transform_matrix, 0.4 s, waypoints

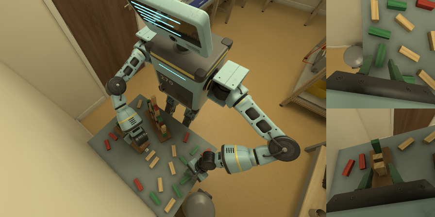R 436 -115 76, 1 -74 -67, -100 -1 0, 44. L 391 364 47, 49 -13 -87, -25 -97 0, 44. Base. Camera 534 324 1009, -36 -34 -87, -65 76 -3
right matrix: 0.005 -1.000 0.013 0.436 -0.668 -0.013 -0.744 -0.115 0.744 -0.005 -0.668 0.076; gripper: 0.044
left matrix: 0.839 -0.248 0.485 0.391 -0.213 -0.969 -0.125 0.364 0.501 0.002 -0.865 0.047; gripper: 0.044
base: 0.000 0.000 0.000

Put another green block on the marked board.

right matrix: 0.006 -1.000 0.014 0.435 -0.669 -0.015 -0.743 -0.115 0.743 -0.005 -0.669 0.076
left matrix: 0.839 -0.248 0.485 0.394 -0.214 -0.969 -0.125 0.363 0.501 0.002 -0.865 0.028
